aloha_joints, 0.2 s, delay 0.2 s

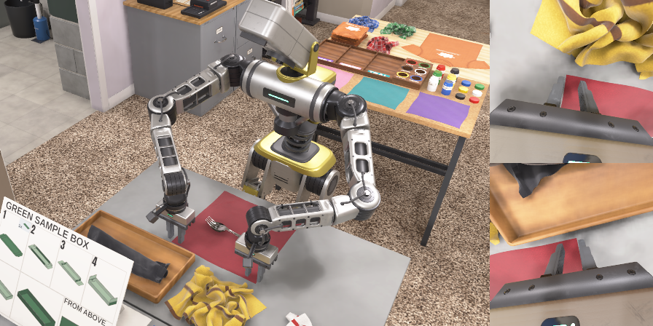R joints 78 17 -98 69 -97 77 -131, 517 -81 844, 0 -1 -100, 8 -100 1, 28. L joints 62 36 -72 83 68 -88 49, 494 194 844, 0 0 -100, 7 -100 0, 28. Torso joints 432. Base. Camera 1328 688 1952, -67 -44 -59, -58 81 5
[1.081, 0.629, -1.265, 1.456, 1.180, -1.528, 0.850, 0.26, 1.369, 0.296, -1.702, 1.200, -1.697, 1.336, -2.290, 0.25, 0.432, 0.000, 0.000, 0.000]

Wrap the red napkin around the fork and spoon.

[1.074, 0.626, -1.267, 1.450, 1.174, -1.519, 0.847, 0.26, 1.361, 0.295, -1.706, 1.198, -1.701, 1.327, -2.288, 0.25, 0.432, 0.000, 0.000, 0.000]
